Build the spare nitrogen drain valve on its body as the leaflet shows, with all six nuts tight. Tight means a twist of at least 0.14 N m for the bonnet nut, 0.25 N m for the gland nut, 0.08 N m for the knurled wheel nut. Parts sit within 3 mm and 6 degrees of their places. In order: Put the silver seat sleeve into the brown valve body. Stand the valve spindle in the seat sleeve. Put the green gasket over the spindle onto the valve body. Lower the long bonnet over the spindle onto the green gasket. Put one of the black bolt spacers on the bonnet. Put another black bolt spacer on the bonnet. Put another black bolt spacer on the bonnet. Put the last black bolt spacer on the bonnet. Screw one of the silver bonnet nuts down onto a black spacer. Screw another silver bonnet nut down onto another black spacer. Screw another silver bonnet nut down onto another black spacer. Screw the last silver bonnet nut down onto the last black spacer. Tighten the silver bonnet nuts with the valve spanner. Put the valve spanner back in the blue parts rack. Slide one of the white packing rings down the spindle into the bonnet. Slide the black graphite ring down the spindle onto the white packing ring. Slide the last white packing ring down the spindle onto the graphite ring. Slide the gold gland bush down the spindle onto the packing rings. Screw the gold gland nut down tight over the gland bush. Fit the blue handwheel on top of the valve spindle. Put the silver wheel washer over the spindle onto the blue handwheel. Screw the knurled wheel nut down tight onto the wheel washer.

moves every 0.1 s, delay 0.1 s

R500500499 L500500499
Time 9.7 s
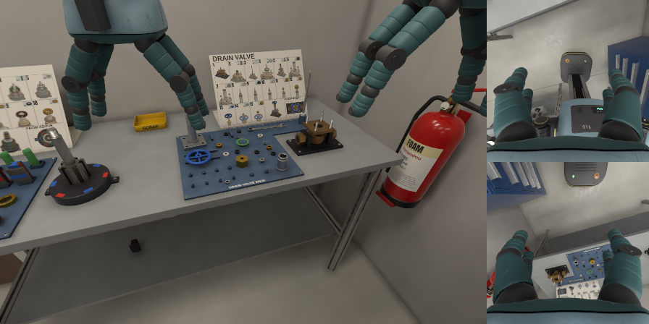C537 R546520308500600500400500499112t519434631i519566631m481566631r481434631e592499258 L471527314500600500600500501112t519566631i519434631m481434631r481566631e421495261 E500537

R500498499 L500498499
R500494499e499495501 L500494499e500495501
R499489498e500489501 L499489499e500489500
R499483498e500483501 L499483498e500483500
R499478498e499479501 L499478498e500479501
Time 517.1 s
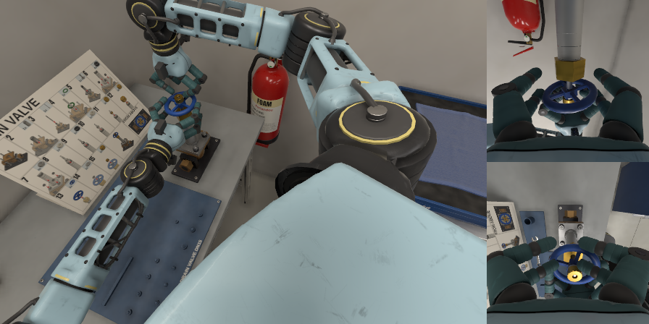C558 R460603372504600509594500467025t519479609i519520609m481521609r481480609e532558351 L460607361520507598402499520074t519545631i519455631m481454631r481545631e432593232 E448558

Rr500499500
hold
hold
R499500499 Lm500514499
R498500499
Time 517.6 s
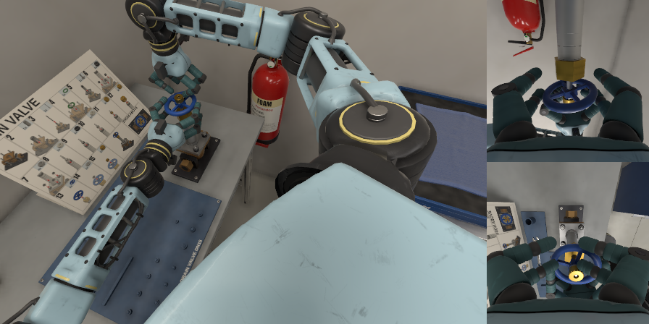C558 R460603372503599510594500467025t519479609i519520609m481521609r481479609e532558351 L460607361520507598402499520074t519545631i519455631m481454631r481546631e432593232 E448558

hold
Lr500491500
R499499498
hold
Lm500515500
L500499499500500500500
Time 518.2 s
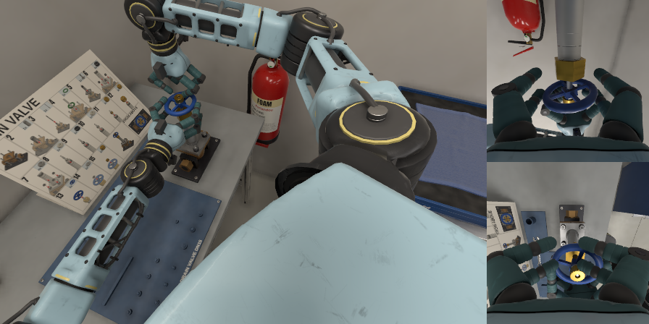C558 R459603372503599510594500467025t519479609i519520609m481521609r481479609e531558351 L460607361520507598402499520074t519545631i519455631m481455631r481545631e432593232 E448558

hold
hold
hold
R510499496 Lt500506500i500494500m500508501r500497500
R518498493 Lt500508500i500492500m500504502r500501501
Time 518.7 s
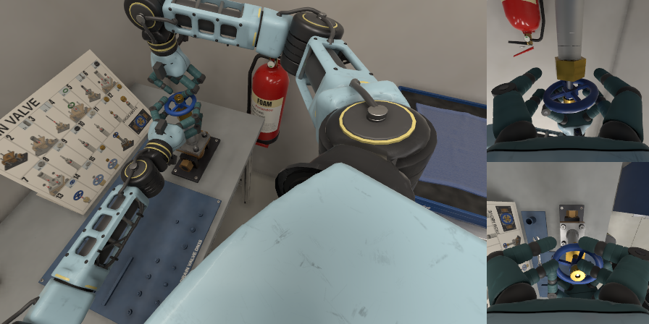C558 R459603372503599510594500467025t519479609i519520609m481521609r481479609e532558351 L460607360520507598402498520074t519545631i519455631m481456631r481545631e432593232 E448558

R514496494 Lm500502502r500503501
R504495497 Lt500504500m500502502r500504501
R496496499 Lm500500501r500504500
Lm500499500r500504500
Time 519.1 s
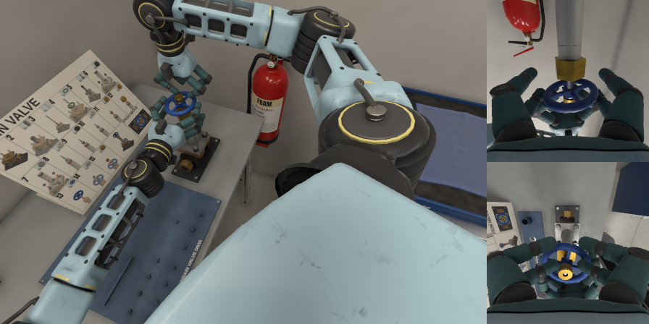C558 R463601371503599510594500467025t519479609i519520609m481521609r481479609e535558351 L460607361520507598402498520089t519553631i519448631m481454633r481549632e432593232 E448558

Lm500498500
Lm500498499r500503499
Lm500497499
Lm500497499
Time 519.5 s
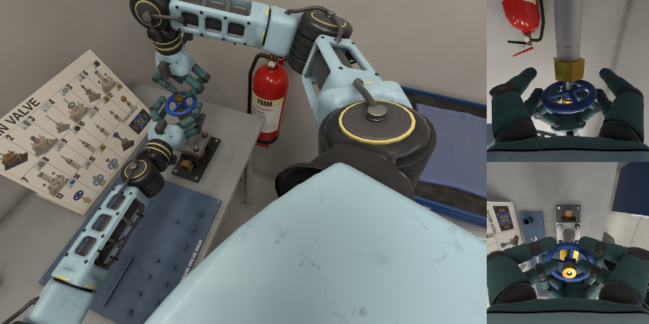C558 R463601371504599510594500467025t519479609i519520609m481521609r481479609e535557351 L460607360520507598402499520090t519553631i519447631m481451632r481552632e432593232 E448558

L500499498m500496499
R500499499
hold
L500499498500500499500
Lt500495500i500505500m500504500r500495500
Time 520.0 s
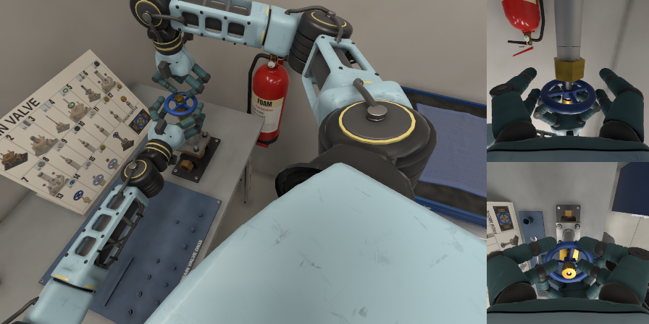C558 R463601371504599510594500467025t519479609i519520609m481521609r481479609e535558351 L460607360520507598402499520090t519553631i519447631m481447631r481553631e432593232 E448558

L500501498
L500502499t500495500i500505500r500495500
L500502499t500495500i500505500m500504500r500495500
Lt500499500i500501500m500501500r500498500
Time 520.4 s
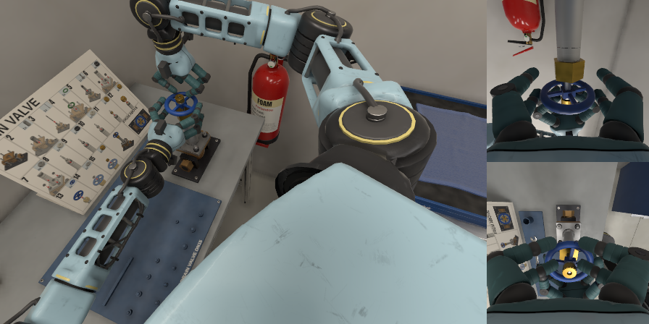C558 R463601371503599510594500467025t519479609i519520609m481521609r481479609e535557351 L460607361520507598402500520080t519548631i519452631m481450631r481549631e433594232 E448558

L500500498t500497501i500506501m500506501r500493501
Lt500493501i500512501m500513501r500487501
Lt500489500i500517500m500519500r500481500
Li500515499r500481500
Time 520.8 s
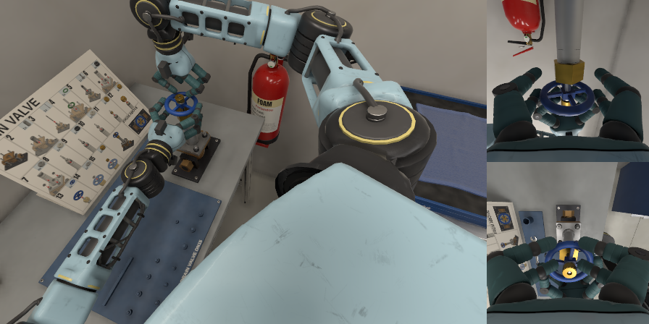C558 R463601371503599510594500467025t519479609i519520609m481521609r481479609e535558351 L460608361520507598402500520067t519543632i519459632m481451631r481548631e433594232 E448558

L500499498500498500500t500504499i500494499m500504500r500497500e498496502
L501499498500496500500m500505500r500496500e498497502
L501499498500494500500r500495500e500498502
L502499498500492500500m500507500r500494500
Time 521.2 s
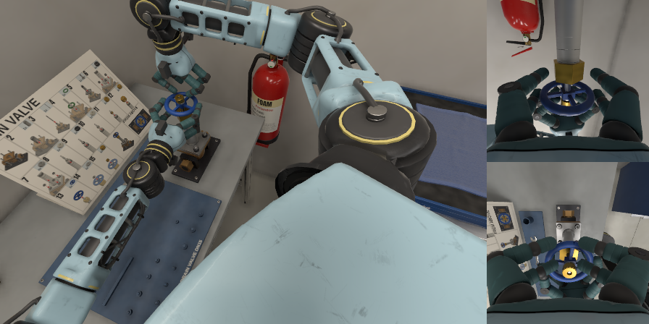C558 R463601371503599510594500467025t519479609i519520609m481521609r481479609e535558351 L460608361517507598402500517067t519543631i519460631m481451631r481549631e432593232 E448558

L502499498500490500500i500497500m500508500r500493500
L502499498500488500500m500509500r500492500
L502499498500488500500m500509500
L502499498500488500500m500510500r500491500
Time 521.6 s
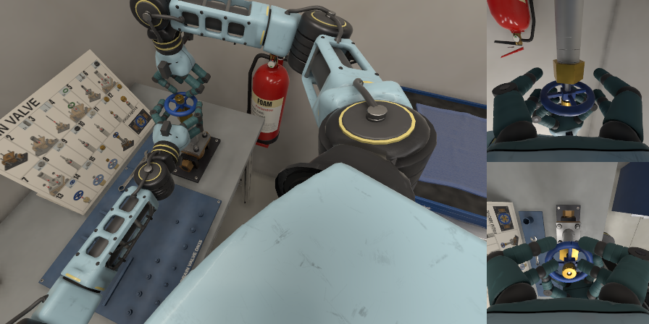C558 R463601371503599510594500467025t519479609i519520609m481521609r481479609e535558351 L460608360505507600400500505072t519545631i519456631m481451631r481549631e435594233 E448558

L502499499500488500500m500511500r500490500
L502500499500489500500r500489500
L502499498500492501500m500512500r500488500
L501499498500495501500m500513500
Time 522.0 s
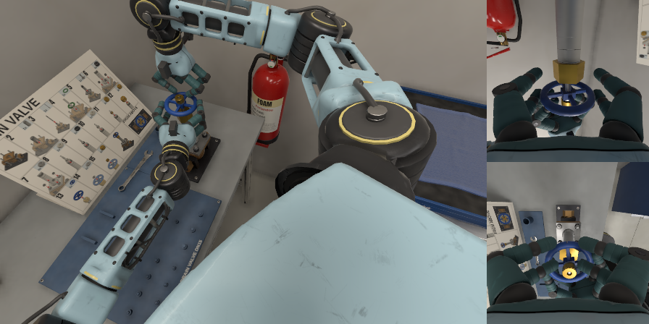C558 R463601371504599510594500467025t519479609i519520609m481521609r481479609e535558351 L460608361491507599400500491073t519545631i519456631m481452631r481548630e440596234 E448558

Lr500487501
Lm500514500r500486501
Lr500485501
Lm500515500
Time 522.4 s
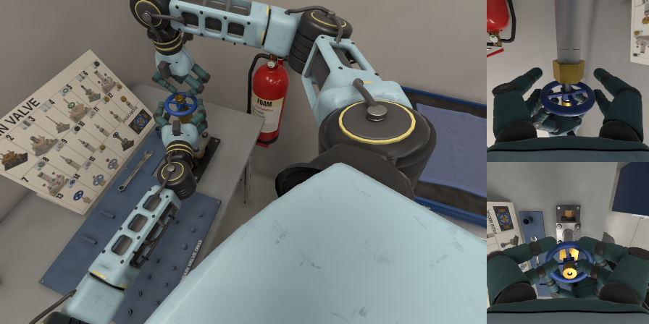C558 R463601371503599510594500467025t519479609i519520609m481521609r481479609e535558351 L460608361488507599401500488073t519545631i519456631m481452631r481548631e440596234 E448558

Lm500516500r500484500
hold
R500500499 Lm500517500r500483500
R498502499 Lm500518500r500482500
R495504500
R491503502 Lm500519500r500481500
R488501494 Lr500480499
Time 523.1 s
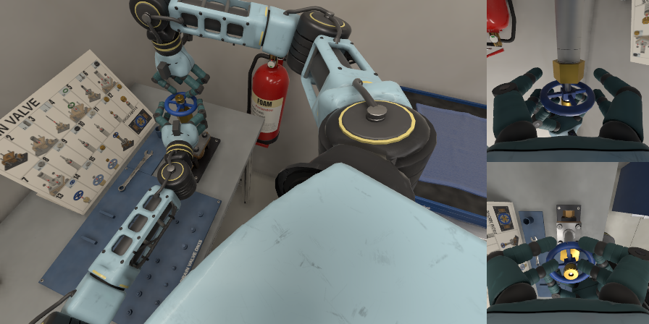C558 R462602371504599509594500467025t519479609i519520609m481521609r481479609e533558351 L460608361488507599401500488073t519545631i519456631m481452631r481548631e440596234 E448558

R486500479 Lm500520499
R495499470 Lm500521499r500479499
R509499470 Lr500478499
R519499488m500493498 Lm500520499r500476499
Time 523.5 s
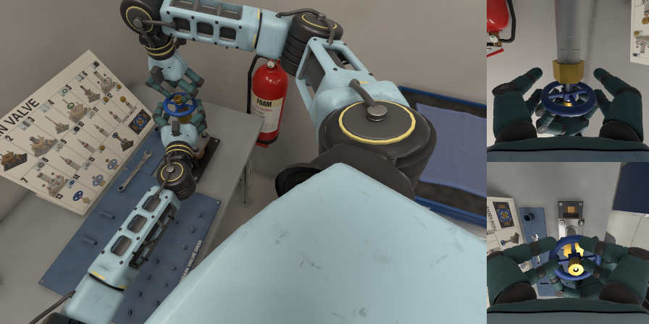C558 R459603365503599510594500467025t519479609i519520609m481525610r481479609e532559350 L460608360488507599401500488073t519545631i519456631m481454631r481549630e440596234 E448558

R522500512m500497499 Lr500475499
R511500525 Lm500522500r500475499
R493500525r500502499 L500500499500499500500
R480500507 L500500498m500524500r500475499
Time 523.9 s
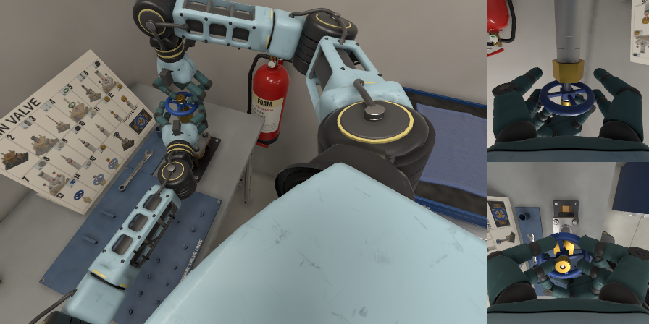C558 R464603369503599509594500467025t519479609i519520609m481520609r481477610e536558351 L460608361488507599401500488073t519545631i519456631m481452631r481547631e441596234 E448558

R476499484 Lm500524499
R489499471 Lm500525499r500474499
R508499471m500497499 Lr500472498
R520500489m500493498 Lm500525498
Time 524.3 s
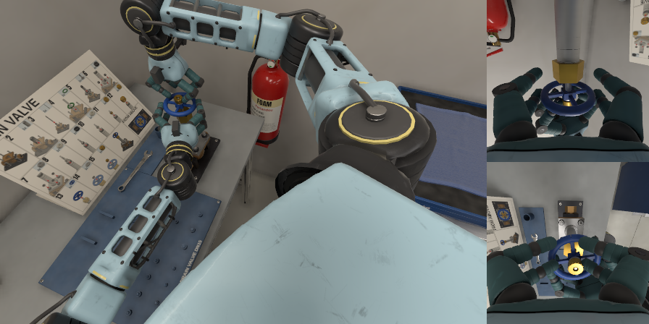C558 R459603365503599509594500467025t519479609i519520609m481525611r481479609e532559351 L460608360488507599401500488073t519545631i519456631m481453631r481548631e440596234 E448558

R523499513m500497499 Lr500471498
R511499525m500499500 Lm500526498
R492500525 Lm500527498r500471497
R480500507 Lm500528498r500471497
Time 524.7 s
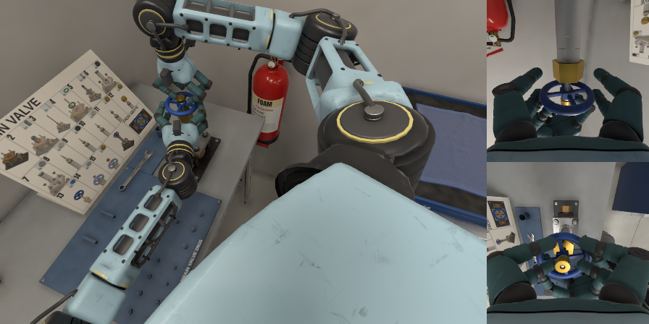C558 R464603369503599509594500467025t519479609i519520609m481520609r481477610e536558351 L460608361488507599401500488073t519545631i519456631m481452631r481547631e441596234 E448558

R477500484 Lm500529497r500470497
R490499472
R508499471m500497498 Lm500529497r500469497
R519499489m500493497 Lm500529497r500468496
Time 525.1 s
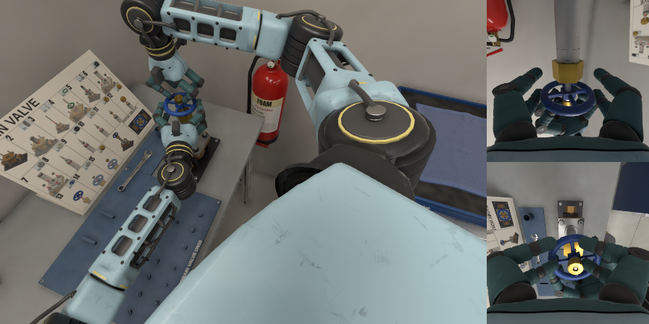C558 R459603365503599509594500467025t519479609i519520609m481525611r481479609e533559351 L460608360488507599401500488073t519545631i519456631m481453631r481548631e440596234 E448558

R523499513m500497498 Lm500530497r500467496
R511500525m500499500
R492500525 Lm500531496r500467496
R479500507r500504499 Lm500532496
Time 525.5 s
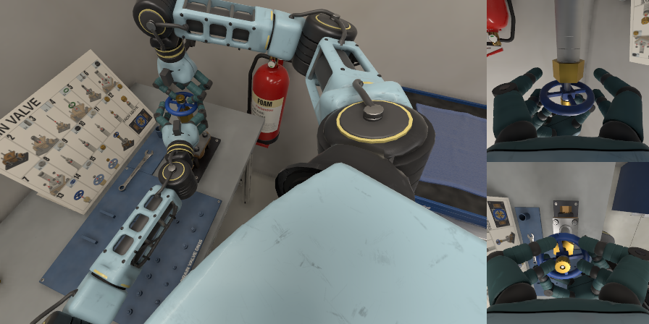C558 R464603369503599509594500467025t519479609i519520609m481520609r481477610e536559351 L460608361488507599401500488073t519545631i519456631m481452631r481547631e441596234 E448558

R476499484r500501500 Lm500532496r500466495
R490499471 Lm500533496
R508499471 Lr500465495
R520500489m500493497 Lr500464495
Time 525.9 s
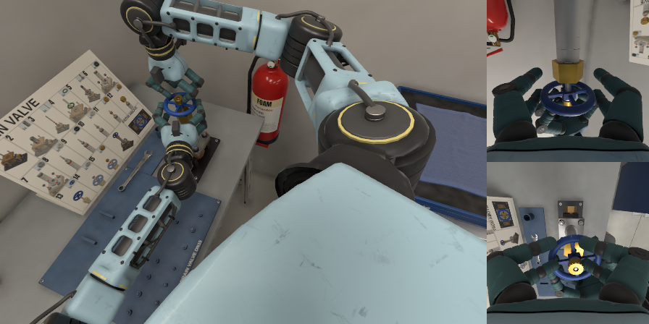C558 R459603365503599509594500467025t519479609i519520609m481525611r481479609e533559351 L460608360488507599401500488073t519545631i519456631m481453631r481548631e440596234 E448558

R523500513m500497498 Lm500533495r500463495
R511499525m500499499 Lm500534495
R492500525 Lr500463494
R479499507r500504499 Lm500535495r500463494
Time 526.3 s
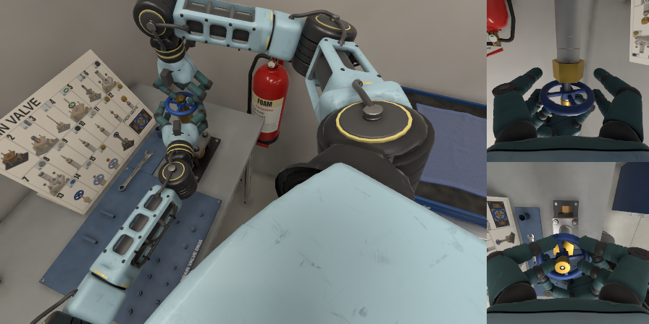C558 R464603369503599509594500467025t519479609i519520609m481520609r481477610e536559351 L460608361488507599401500488073t519545631i519456631m481453631r481547631e441596234 E448558

R476499484r500501499 Lm500536495r500462494
R490499471
R508499470m500497499 Lr500461494
R520499488m500493498 Lm500536494
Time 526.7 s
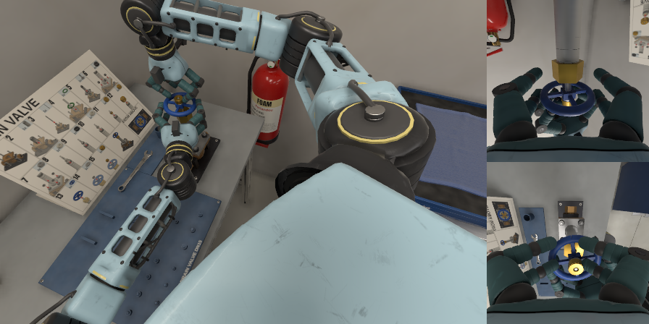C558 R459603365503599509594500467025t519479609i519520609m481525611r481479609e533560350 L460608360488507599401500488073t519545631i519456631m481453631r481547631e440596234 E448558

R523499513 Lm500537494r500460493
R514498524m500499500
R501496521 Lm500538494r500460493
R492494506497500501500r500504499 Lm500539494
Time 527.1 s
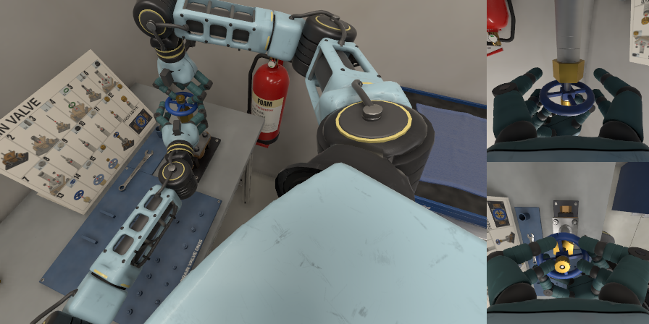C558 R465603369503599509594500467025t519479609i519520609m481520609r481477610e537559351 L460608361488507599401500488073t519545631i519456631m481453631r481547631e441596234 E448558

R488493491493500503500 Lr500459492
R491495486491500504500r500501500 Lm500540493
hold
Lm500541493r500459492
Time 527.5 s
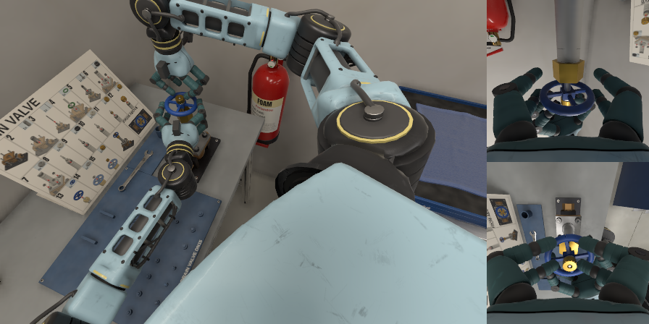C558 R461601367500600502594500467025t519479609i519520609m481520609r481479609e535559351 L460608361488507599401500488073t519545631i519456631m481453631r481547631e441596234 E448558

Lr500458492
hold
Lm500542492
hold
Lm500543492r500457492
R501500498
hold
Lm500544492
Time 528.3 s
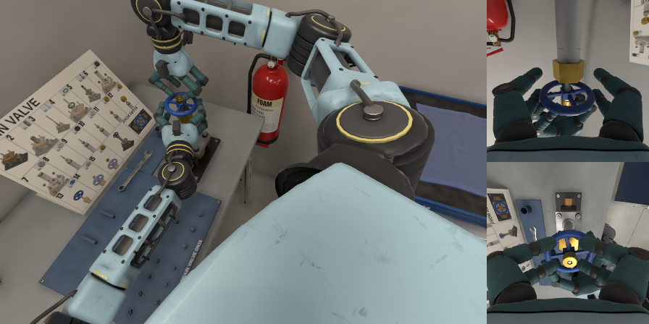C558 R461601367500600500594500467025t519479609i519520609m481520609r481479609e535559351 L460608361488507599401500488073t519545631i519456631m481453631r481547631e441596234 E448558

hold
Lr500456492
hold
Rt500505500i500495500m500495500r500505500
hold
Rt500505500i500495500m500495500r500505500
Rt500505500i500495500m500499500r500505500
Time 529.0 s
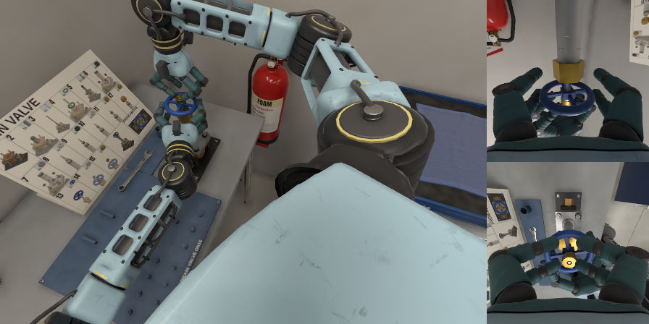C558 R461601367500600500594500467017t519484609i519516609m481517609r481483609e535559351 L460608361488507599401500488073t519545631i519456631m481453631r481547631e441596234 E448558

Rt500505500i500495500r500505500
Rt500505500i500495500m500501500r500505500
Rt500505500i500495500r500500501
Rt500505500i500495500r500499500
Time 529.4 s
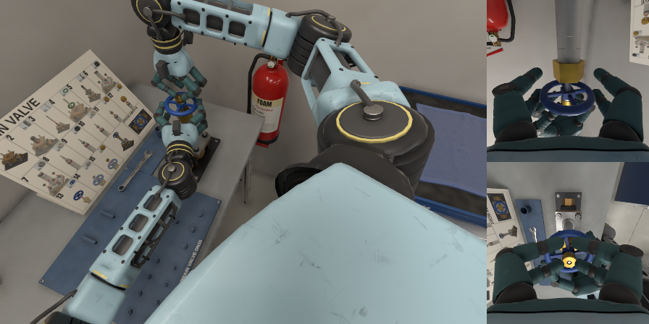C558 R461601367500600500594500467006t519489609i519511609m481518610r481487609e535559351 L460608361488507599401500488073t519545631i519456631m481453631r481547631e441596234 E448558

Rt500505500i500495500
Rt500505500i500495500
Rt500500499i500499499m500498499r500502499
Rt500501498i500498498m500495498r500504498
Rt500500498i500499498m500497498r500503499
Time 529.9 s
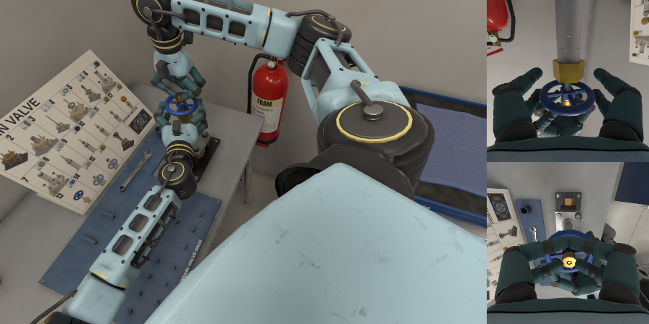C558 R461601367500600500594500467000t519493609i519507609m481516609r481487608e535559351 L460608361488507599401500488073t519545631i519456631m481453631r481547631e441596234 E448558

Ri500498498m500496498r500503498
Ri500499499m500498499r500502499
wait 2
R500502499
R500504499
R500507499t500501500
R501509499500501500500r500502500
R501510499500503500500
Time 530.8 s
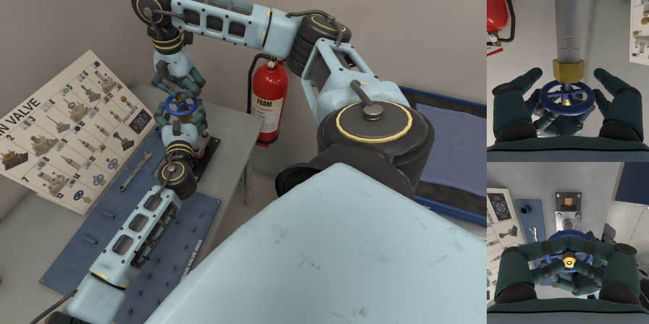C558 R461601367499600500594501467000t519493608i519507608m481516607r481488607e535559351 L460608361488507599401500488073t519545631i519456631m481453631r481547631e441596235 E448558

R502510499500507499500
R503510498500513499500 Lr500456491
R504510498500519499500
R503510498501518499500
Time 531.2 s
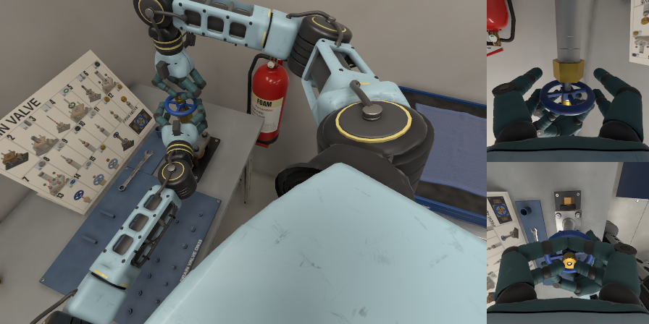C558 R462602367499600499590501457000t519493609i519507608m481516606r481488606e536560351 L460608361488507599401500488073t519545631i519456631m481453631r481547631e441596235 E448558

R503509498501514499500
R502509498501511498500
R502509498501510498500
R502509498501509498500
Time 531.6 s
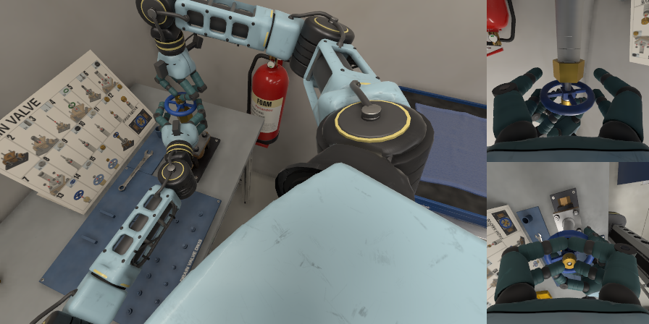C558 R462602367499600499582500442000t519493609i519507608m481516606r481488606e536560351 L460608361488507599401500488073t519545631i519456631m481453631r481547631e441596235 E448558

R500500500500499500500 L500500500500500500500
hold
hold
hold
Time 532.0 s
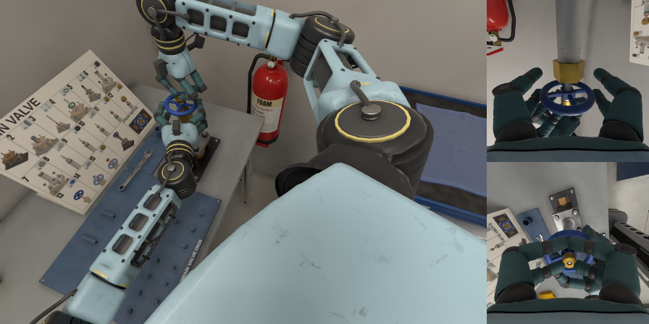C558 R462601367498600498581500441000t519493609i519507608m481516607r481488607e537560351 L460608361488507599401501488073t519545631i519456631m481453631r481547631e441596235 E448558

hold
R500506498502501499500
R500510498502502498500
R501512497502505498500
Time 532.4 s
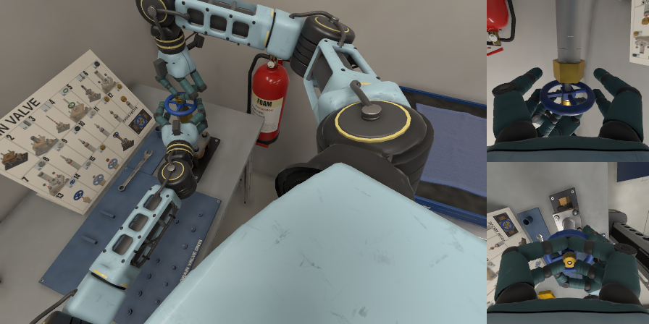C558 R462601367498600499581501441000t519493609i519507608m481516607r481488607e536560351 L460608361488507599401501488073t519545631i519456631m481453631r481547631e441596235 E448558

R501512498501509498500
R502512497501514498500
R502511497501517498500
R503511496501520498500
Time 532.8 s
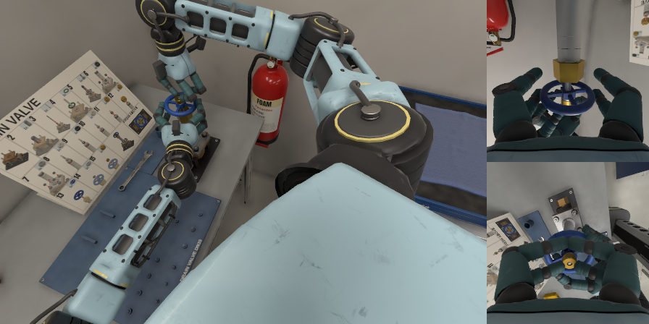C558 R462602367499600500573501432000t519493609i519507608m481516605r481488605e536560351 L460608361488507599401501488073t519545631i519456631m481453631r481547631e440596235 E448558

R502510496500521498500
R502507497500516498500
R501504498
R501503499
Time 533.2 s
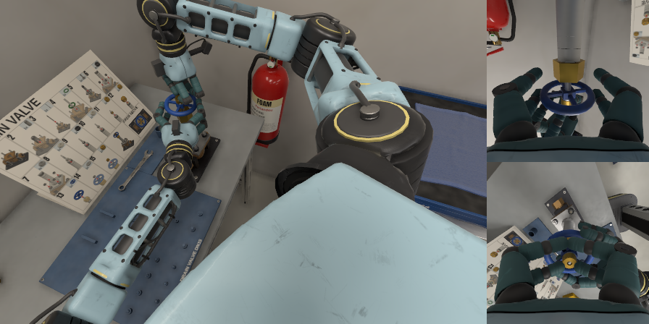C558 R463602366499600499557500418000t519493609i519507608m481516606r481488606e537560351 L460608361488507599401501488073t519545631i519456631m481453631r481547631e440596235 E448558

hold
hold
R501504498501500499500
hold
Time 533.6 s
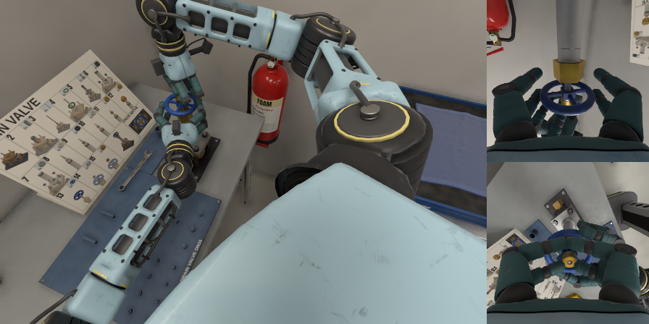C558 R463601365500600500557500417000t519493609i519507608m481516607r481488607e537560351 L460608361488507599401501488073t519545631i519456631m481453631r481547631e441596235 E448558

hold
R500507499501501499500
R501509499501503499500
R501510498500505499500
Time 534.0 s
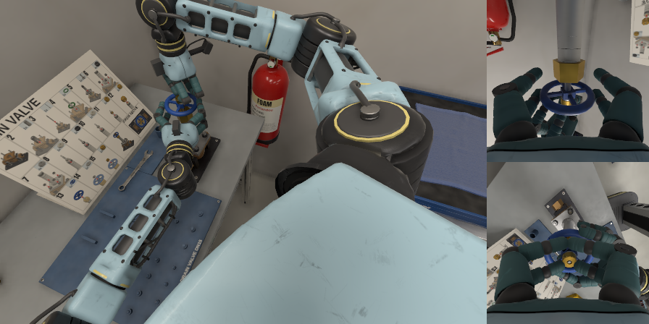C558 R463601365500600500556501417000t519493609i519507608m481516607r481488607e537560351 L460608361488507599401501488073t519545631i519456631m481453631r481547631e441596235 E448558

R501510498500507499500
R501511498500509499500
R502511498500511498500
R502511498500512498500
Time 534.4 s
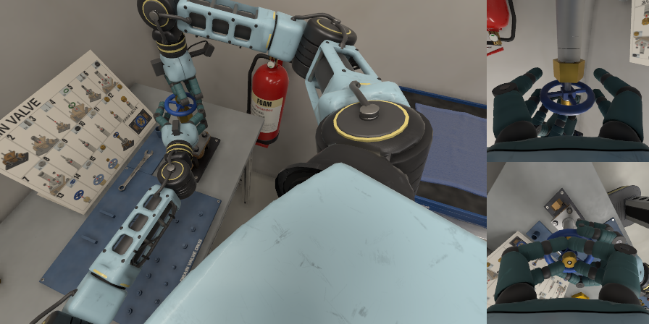C558 R463602365499600500548500412000t519493609i519507608m481516606r481488606e538560351 L460608361488507599401501488073t519545631i519456631m481453631r481547631e440596235 E448558

R502510498501511498500
R502510498501508498500
hold
hold
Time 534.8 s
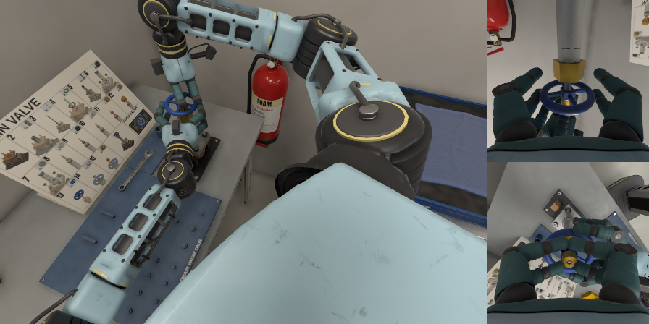C558 R464602365499600500539501408000t519493609i519507608m481516605r481488605e538561351 L460608361488507599401501488073t519545631i519456631m481453631r481547631e441596235 E448558

hold
hold
R502507499 L499500499500504501500
R502505499 L498500499500509501500
R501504499 L498500499500512501500
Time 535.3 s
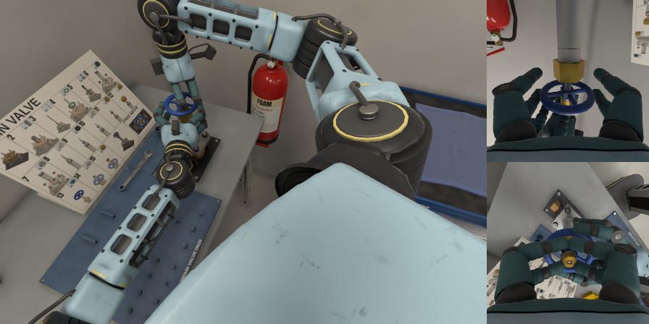C558 R464602365499600500539500408000t519493609i519507608m481516606r481488606e538560351 L460608361493507599400501493073t519545631i519456631m481453631r481547631e439595235 E448558

L498500499500513500500
L498500499500509500500
hold
hold
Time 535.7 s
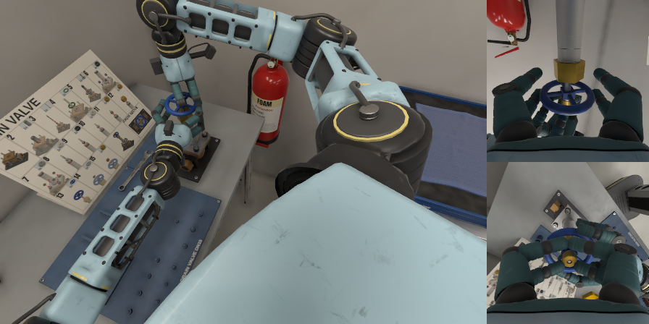C558 R464601364500600500538500408000t519493609i519507608m481516607r481488607e538560351 L460608361504507600400501504073t519545631i519456631m481453631r481547631e435594234 E448558

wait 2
R502504499t500500499i500500499r500501501
R502502499t500494500i500505500m500501502r500497502
R502501499t500488501i500512501m500505503r500492503
R501500499t500486501i500514501m500506502r500490502
Rm500507503r500490503
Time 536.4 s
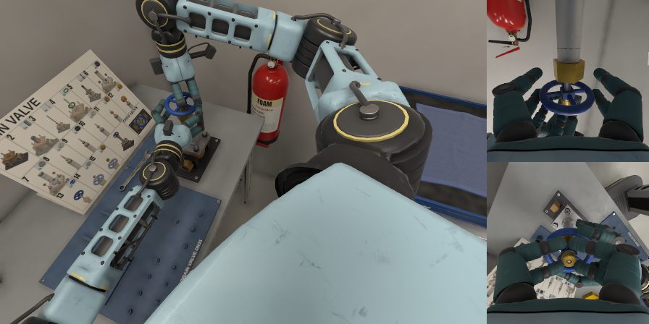C558 R464601364500600500538500408011t519486609i519513609m481517608r481485608e538560351 L460608361504507600400501504073t519545631i519456631m481453631r481547631e435594233 E448558

Rm500505501r500494501
Rm500502500r500498500
hold
hold
